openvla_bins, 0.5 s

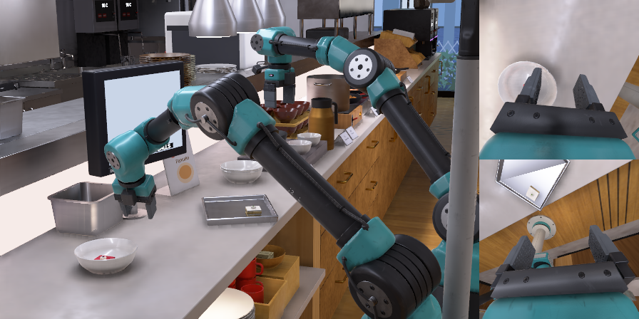R 126 -181 2131, 1 97 23, 58 -19 79, 94. L -258 130 1763, 9 78 62, 97 7 -24, 56. Camera 666, -2 -97 -23

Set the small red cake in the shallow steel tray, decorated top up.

128 128 128 128 128 128 255 69 162 70 123 145 134 153
